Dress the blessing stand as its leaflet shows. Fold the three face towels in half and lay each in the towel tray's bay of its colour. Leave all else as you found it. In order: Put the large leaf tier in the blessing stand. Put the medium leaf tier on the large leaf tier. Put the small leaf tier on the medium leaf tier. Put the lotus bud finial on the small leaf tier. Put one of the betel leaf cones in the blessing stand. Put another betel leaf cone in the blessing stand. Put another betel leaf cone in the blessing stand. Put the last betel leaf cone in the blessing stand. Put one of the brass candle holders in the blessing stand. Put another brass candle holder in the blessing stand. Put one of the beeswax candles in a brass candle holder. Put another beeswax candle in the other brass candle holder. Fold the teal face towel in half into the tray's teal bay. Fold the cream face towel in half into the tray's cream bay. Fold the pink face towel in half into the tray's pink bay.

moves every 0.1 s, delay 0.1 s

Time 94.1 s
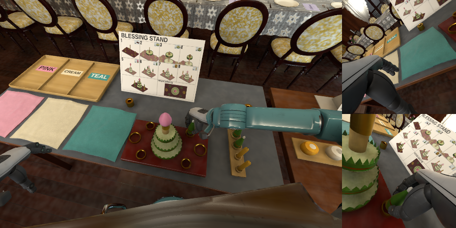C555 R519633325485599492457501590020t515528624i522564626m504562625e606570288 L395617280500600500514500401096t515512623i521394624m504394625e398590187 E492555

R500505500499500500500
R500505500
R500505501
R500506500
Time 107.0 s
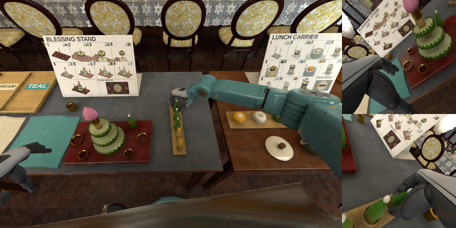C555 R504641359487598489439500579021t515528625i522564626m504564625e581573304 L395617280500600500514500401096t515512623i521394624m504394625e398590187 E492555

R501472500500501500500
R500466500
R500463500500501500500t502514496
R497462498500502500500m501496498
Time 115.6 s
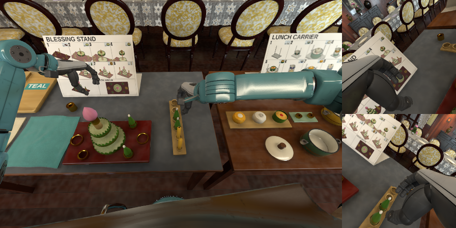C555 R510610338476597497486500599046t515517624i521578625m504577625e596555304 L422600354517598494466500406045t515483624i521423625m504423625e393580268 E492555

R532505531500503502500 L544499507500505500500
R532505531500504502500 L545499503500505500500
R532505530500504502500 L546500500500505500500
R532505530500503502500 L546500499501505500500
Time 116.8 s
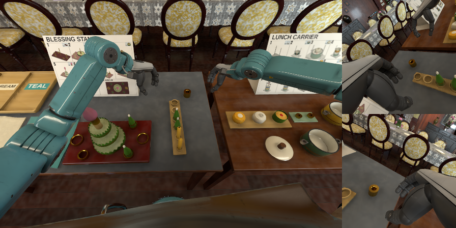C555 R544615371469595500498500600046t515517624i521578625m504577625e608553295 L479603354514599491446500416045t515483624i521423625m504423625e419582283 E492555

L539520488500501500500
L538521489500502500500
L535520489
L530517490500501499500
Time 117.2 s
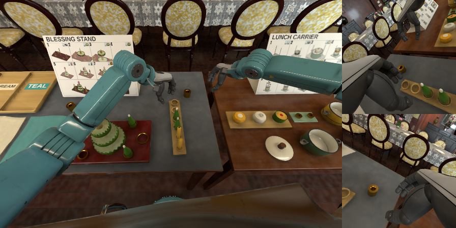C555 R544615371469595500498500600046t515517624i521578625m504577625e609553295 L496612349514599490445499417045t515483624i521423625m504423625e428585282 E492555

L522512493
L515508496
L508504498
L502502499
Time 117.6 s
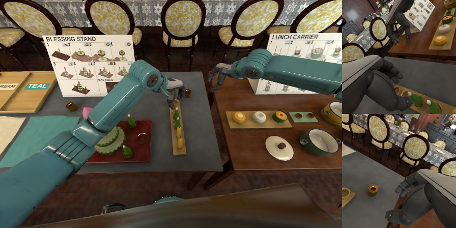C555 R544615371469595500498500600046t515517624i521578625m504577625e609553295 L504616346514598490444500417045t515483624i521423625m504423625e435587281 E492555

hold
hold
hold
L500506500
L500513500
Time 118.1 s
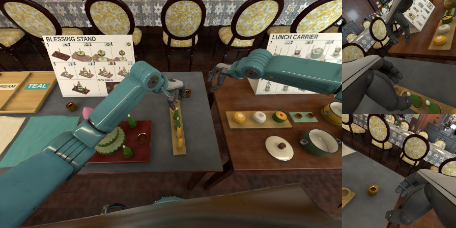C555 R544615371469595500498500600046t515517624i521578625m504577625e609553295 L504617346515598490444500417045t515483624i521423625m504423625e435588281 E492555

L500521500
L500527500
L500532500501501500500
L500534500
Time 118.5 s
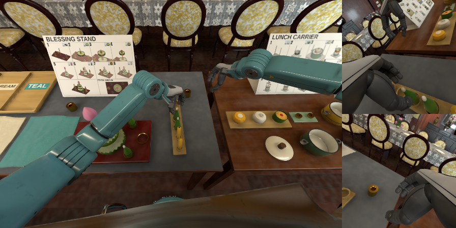C555 R544615371469595500498500600046t515517624i521578625m504577625e609553295 L504626346515598490444500417045t515483624i521423625m504423625e435590279 E492555

L499531500
L500527500
L500520500
L500514500
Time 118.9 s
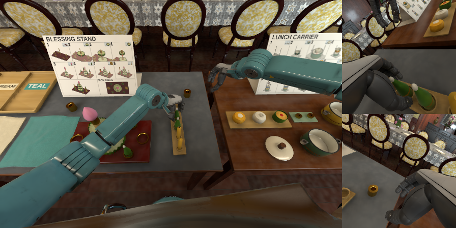C555 R544615371469595500498500600046t515517624i521578625m504577625e609553295 L504639346515598490444500417045t515483624i521423625m504423625e437593276 E492555

hold
L500502499
hold
hold
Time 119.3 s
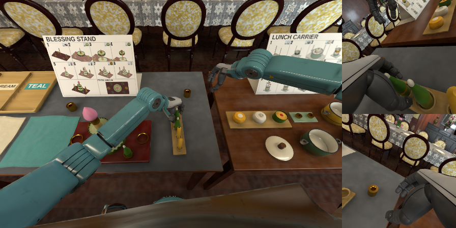C555 R544615371469595500498500600046t515517624i521578625m504577625e609553295 L504642346515598491444501417045t515483624i521423625m504423625e437594275 E492555

hold
Lt500495500i500505500m500505500
hold
Li500505500m500505500
Lt500496500i500504500m500505500
Li500504500m500505500
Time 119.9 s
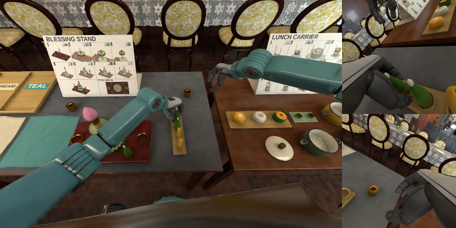C555 R544615371469595500498500600046t515517624i521578625m504577625e609553295 L504642346515598491444501417036t516479624i521428625m504428625e437594275 E492555

Lt500497500i500504500m500505500
Lt500497500i500504500m500505500
Lt499497500i500504500m500505500
Lt499496500i500504500m500505500
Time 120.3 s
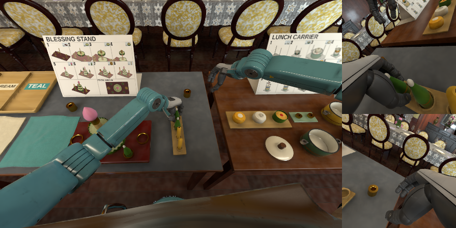C555 R544615371469595500498500600046t515517624i521578625m504577625e609553295 L504641346515598491444501417028t516476624i521433625m504434625e437594275 E492555

Lt500496500i500504500m500500499
Lt500501500i500505500m500499499
Lt500497500i500501500m500503499
Lt501492498i500504498m500506499
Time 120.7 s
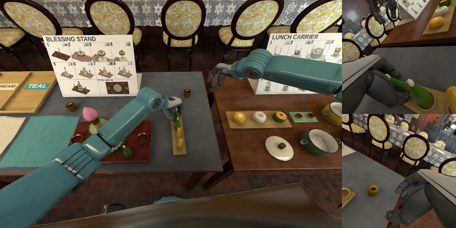C555 R544615371469595500498500600046t515517624i521578625m504577625e609553295 L504641346515598491444501417024t515475624i521436626m504435625e437594275 E492555

Lt501488497i500506498
hold
Li499506498m500506498
Li499507498
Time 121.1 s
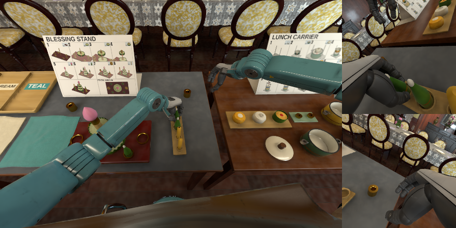C555 R544615371469595500498500600046t515517624i521578625m504577625e609553295 L504641346515598491444501417021t515472624i522437625m504436626e437594275 E492555

hold
hold
L500493500
L500485500
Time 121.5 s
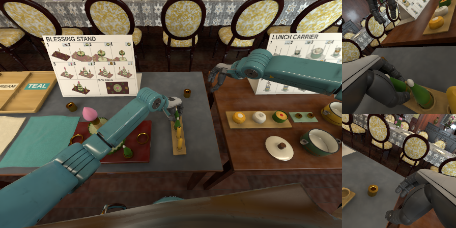C555 R544615371469595500498500600046t515517624i521578625m504577625e609553295 L504641346515598491444500417021t515473624i521437625m504436626e437594275 E492555

L500475500
L500468500
L500463501
L500461501
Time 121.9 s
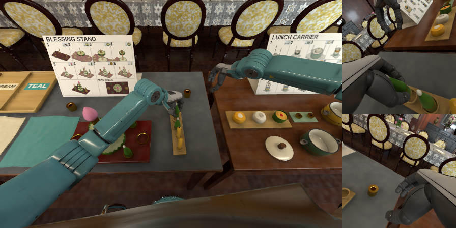C555 R544615371469595500498500600046t515517624i521578625m504577625e609553295 L504630346515599491444501417021t515473624i521437625m504437626e436592277 E492555

L498460501
L494461502
L484467505
L474474508
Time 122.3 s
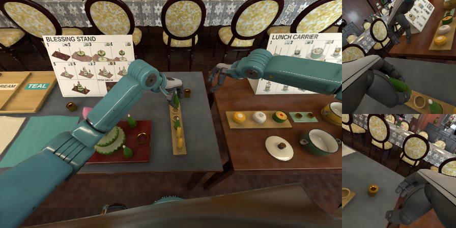C555 R544615371469595500498500600046t515517624i521578625m504577625e609553295 L502614347515598491444501417021t515473624i521437625m504437626e434588281 E492555

L467480511
L465484511
L464486511
L463487511
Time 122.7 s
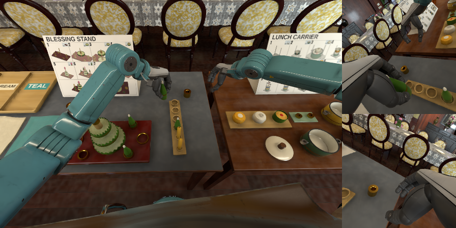C555 R544615371469595500498500600046t515517624i521578625m504577625e609553295 L489605351515598491444501417021t515473624i521437625m504437626e427584283 E492555

L462489510
L461491508t499489498i500506499
L460494506
L460495505500499501500
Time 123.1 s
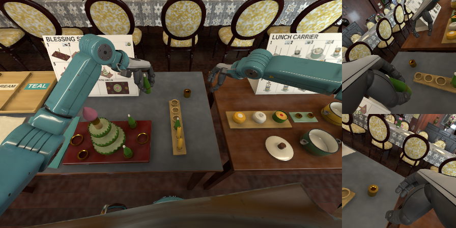C555 R544615371469595500498500600046t515517624i521578625m504577625e609553295 L472601355515598491444501417021t515473624i521437625m504437626e418581283 E492555

L460497503
L460499502499499500500
L459500501499499500500
L459500501
